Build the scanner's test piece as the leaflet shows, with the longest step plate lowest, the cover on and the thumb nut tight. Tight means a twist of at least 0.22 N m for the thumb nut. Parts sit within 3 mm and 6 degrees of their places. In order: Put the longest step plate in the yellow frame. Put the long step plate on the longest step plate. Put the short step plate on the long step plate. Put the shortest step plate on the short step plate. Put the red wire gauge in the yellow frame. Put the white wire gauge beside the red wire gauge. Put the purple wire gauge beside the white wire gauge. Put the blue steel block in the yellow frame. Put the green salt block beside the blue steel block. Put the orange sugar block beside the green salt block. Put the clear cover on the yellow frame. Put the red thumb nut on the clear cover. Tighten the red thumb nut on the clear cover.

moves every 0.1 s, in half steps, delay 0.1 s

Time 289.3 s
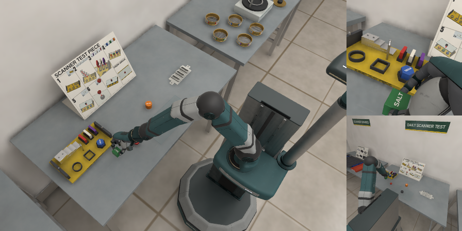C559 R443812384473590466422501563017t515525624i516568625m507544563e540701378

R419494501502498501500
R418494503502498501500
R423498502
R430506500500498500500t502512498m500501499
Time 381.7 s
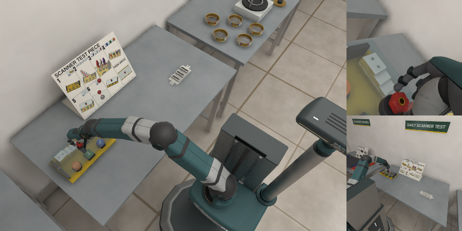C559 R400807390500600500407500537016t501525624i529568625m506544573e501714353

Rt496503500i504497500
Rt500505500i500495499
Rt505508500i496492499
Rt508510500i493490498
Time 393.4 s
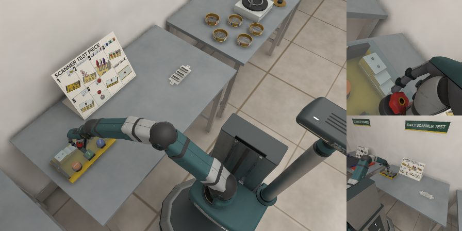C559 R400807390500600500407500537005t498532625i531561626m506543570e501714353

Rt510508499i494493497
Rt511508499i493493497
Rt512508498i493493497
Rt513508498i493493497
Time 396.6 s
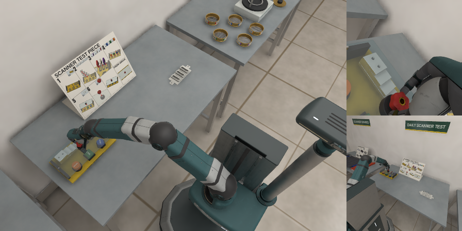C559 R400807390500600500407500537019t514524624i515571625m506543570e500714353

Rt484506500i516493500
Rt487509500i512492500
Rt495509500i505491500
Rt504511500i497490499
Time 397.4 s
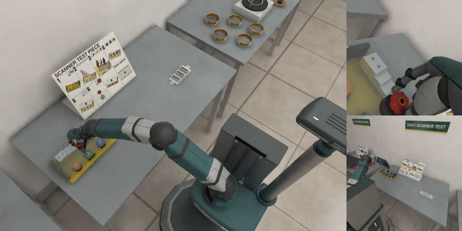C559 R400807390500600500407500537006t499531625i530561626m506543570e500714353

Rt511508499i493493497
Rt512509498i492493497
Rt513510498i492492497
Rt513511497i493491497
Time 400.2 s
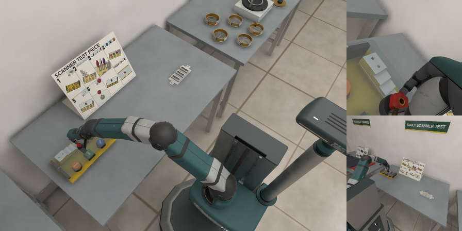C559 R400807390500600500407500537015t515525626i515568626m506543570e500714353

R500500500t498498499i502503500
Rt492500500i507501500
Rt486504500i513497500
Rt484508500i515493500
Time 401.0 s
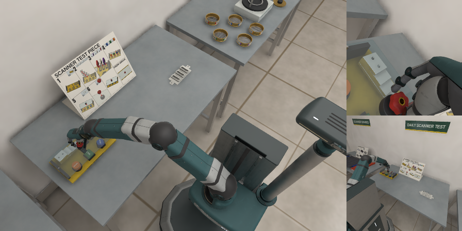C559 R400807390500600500407500537007t497531625i532562625m506543570e500714353

Rt510508500i494491498
Rt510508500i494492498
Rt511508499i494492497
Rt511508499i493493497
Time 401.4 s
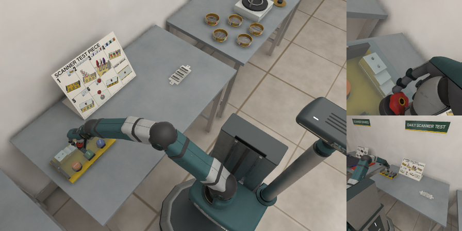C559 R400807390500600500407500537007t500531625i528562626m506543570e500714353

Rt513508498i493493497
Rt513509498i493492497
Rt513510497i493491497
Rt512511497i494491497
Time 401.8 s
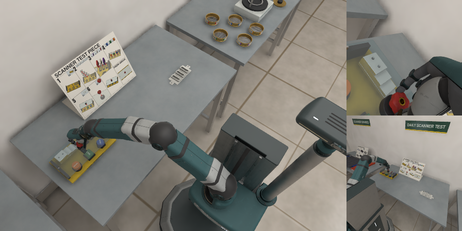C559 R400807390500600500407500537012t506528625i521566626m506543570e500714353

Rt511512497
Rt505500500i497501500
Rt503497500i499504500
hold
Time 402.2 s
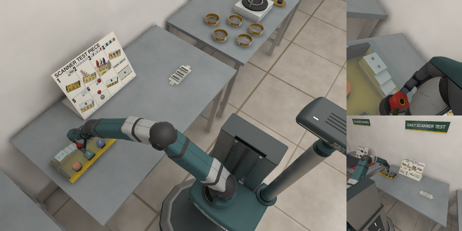C559 R400807390500600500407500537016t514525625i515568626m506543570e500714353

Rt496498499i505502499
Rt489501500i511499500
Rt484506500i515495500
Rt485508499i513492500
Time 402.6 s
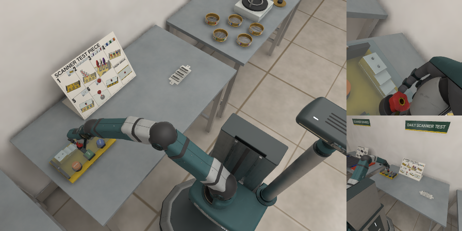C559 R400807390500600500407500537019t508524625i523570625m506543570e500714353

Rt493510499i506491499
Rt502511500i498490499
Rt508512500i494489498
Rt510508500
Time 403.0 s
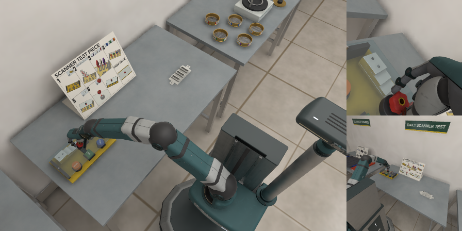C559 R400807390500600500407500537004t498533625i530560625m506543570e500714353

Rt510507500i496493498
Rt510506499i495494497
Rt511506499i494494497
Rt512506498i493495497
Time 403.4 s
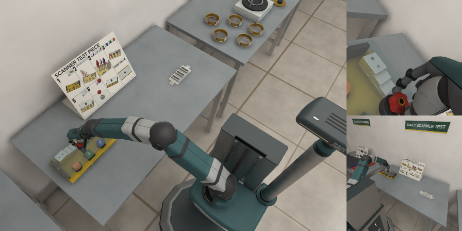C559 R400807390500600500407500537005t501533625i528561625m506543570e500714353

Rt513507498i493494497
Rt513508498i493493498
Rt513509498i494492498
Ri495491498
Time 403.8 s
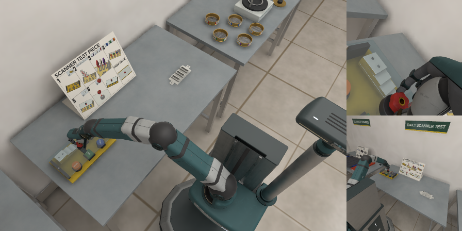C559 R400808390500600500407500537012t507528625i520565626m506543570e500714353

Rt506500500i495501500
Rt504498500i497503500
Rt503496499i499505499
Rt499497499i503503499
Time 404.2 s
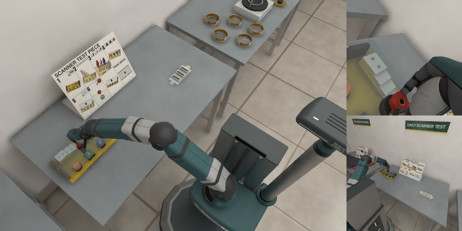C559 R400807390500600500407500537016t514525625i515569626m506543570e500714353

Rt492499500i509501500
Rt485504500i514496500
Rt484508500i515493500
Rt490509500i509492500
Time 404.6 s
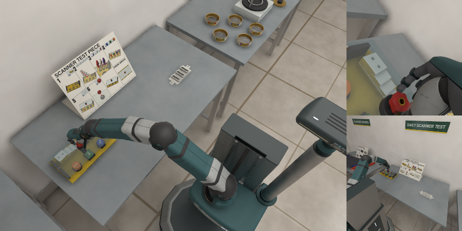C559 R400807390500600500407500537017t504525625i526569625m506543570e500714353

Rt499510499i501491499
Rt507512499i495489498
Rt509511499i494489497
R500500500t509507500i495493498
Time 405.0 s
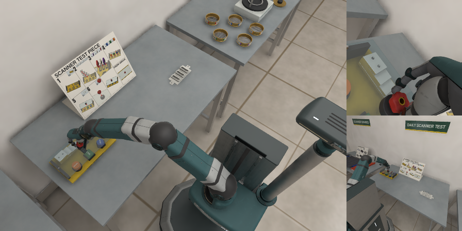C559 R400808390500600500407500537003t499534624i530560625m506543570e500714353

Rt510506500i495494498
Rt511506500i494494498
Rt512506499i494494498
Rt512507498i493494497
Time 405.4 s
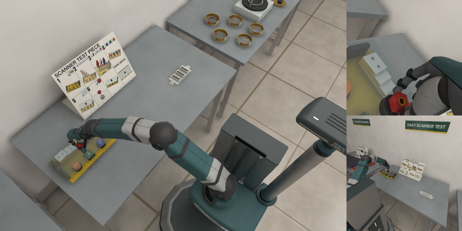C559 R400807390500600500407500537006t502532625i527562625m506543570e500714353

Rt513508497i493494497
Rt512509497i493493497
Rt511510497i494491497
Rt510511498i497491498
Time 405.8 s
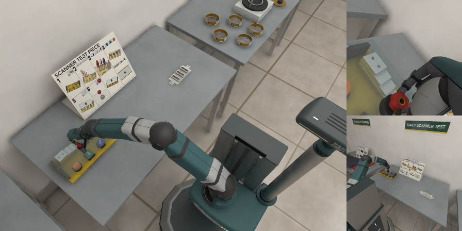C559 R400808390500600500407500537012t510528625i518566625m506543570e500714353

Rt504499500i498502500
Rt502496500i499505500
Rt500496500i501505500
Rt495498500i506502500
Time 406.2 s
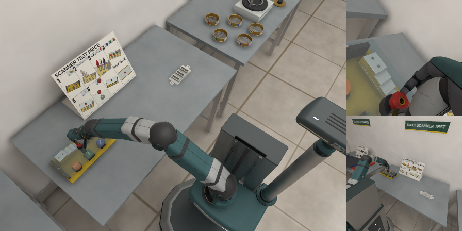C559 R400808390500600500407500537017t514525625i515570625m506543570e500714353

Rt488502500i512498500
Rt484506500i515493500
Rt487509500i512492500
Rt495509499i505491499
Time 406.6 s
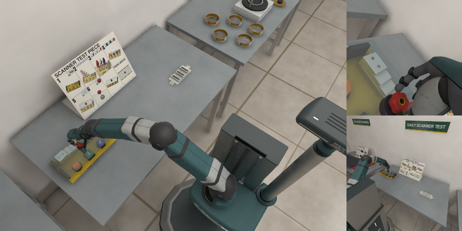C559 R400808390500600500407500537014t501526625i529567626m506543570e500714353

Rt504511499i497490498
Rt509512499i494489497
Rt510507500i494492498
Rt510506500i495493498
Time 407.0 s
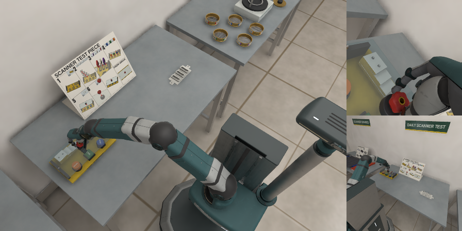C559 R400808390500600500407500537003t499534624i530560625m506543570e500714353

Rt510506500i494494498
R500500500t511507499i494494498
Rt511507498i493494497
Rt512508497i493494497
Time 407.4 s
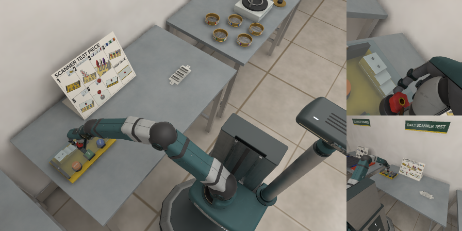C559 R400808390500600500407500537008t503530625i526563626m506543570e500714353

Rt512509497i493493497
Rt512510498i494492498
hold
Rt505500500i497501500
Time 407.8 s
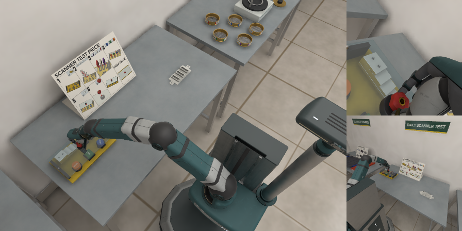C559 R400808390500600500407500537013t511527625i517566625m506543570e500714353

Rt503497500i499504500
Rt502496500i500505500
Rt497497500i503503500
Rt490500500i510500500
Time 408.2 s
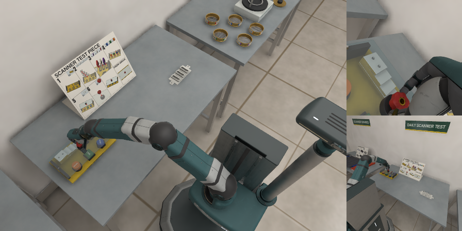C559 R400808390500600500407500537018t515524625i515571626m506543570e500714353

Rt484505500i514495500
Rt485508499i514492500
Rt492509499i508492499
Rt501510499i500491498
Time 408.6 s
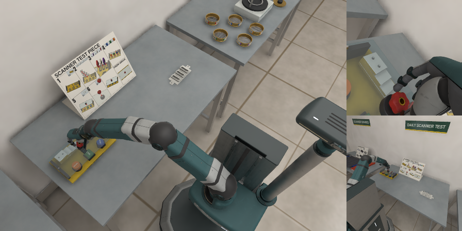C559 R400808390500600500407500537011t498528625i531566626m506543570e500714353

Rt508511500i495489498
Rt509511500i494490498
Rt510508500i495493498
Rt510507500i494494498
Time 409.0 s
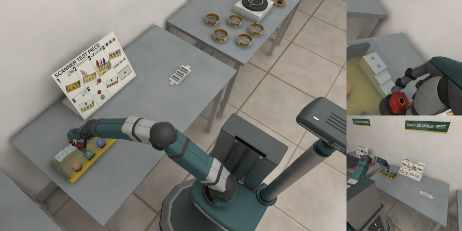C559 R400807390500600500407500537005t499532625i530560625m506543570e500714353

Rt512507499i494494498
Rt511507498i493494497
Rt512508498i493493497
Rt512509497i493493497
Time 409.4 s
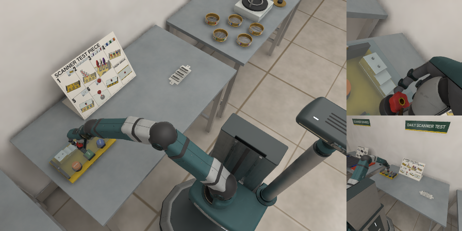C559 R400808390500600500407500537009t504530625i525564626m506543570e500714353

Rt512510497i494492497
Ri495491497
Rt508511497
Rt503498500i498503500
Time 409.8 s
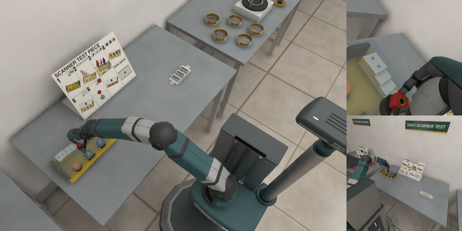C559 R400808390500600500407500537013t513527625i516566625m506543570e500714353

Rt501495500i499505500
Rt499496500i501505500
Rt493498500i507502500
Rt487503500i513497500
